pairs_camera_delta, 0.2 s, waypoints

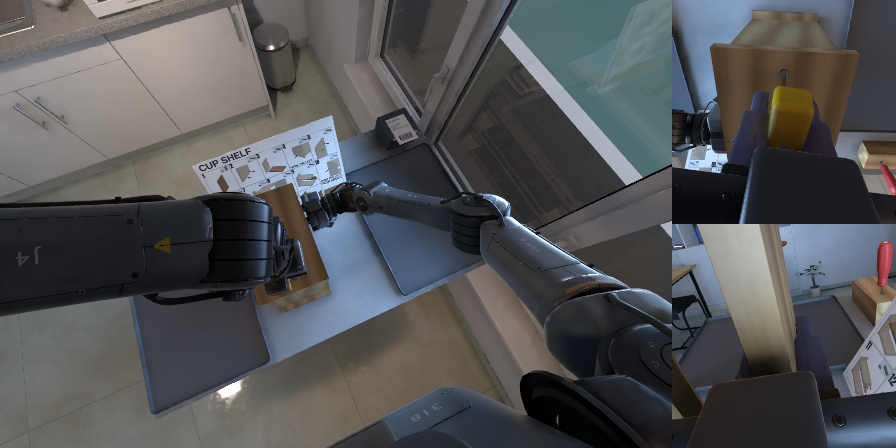R -149 -2 786, -93 35 -13, -37 -88 31, 20. L -98 95 542, 0 33 94, -97 23 -8, 26. Base. Camera 962, 0 -33 -94

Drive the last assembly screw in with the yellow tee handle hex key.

R: position x=+0 y=+0 z=+0 rotation rx=+0.0 ry=+0.0 rz=-0.4 grip=-20 | L: position x=+1 y=+3 z=+6 rotation rx=+0.0 ry=+9.1 rz=+25.5 grip=-26
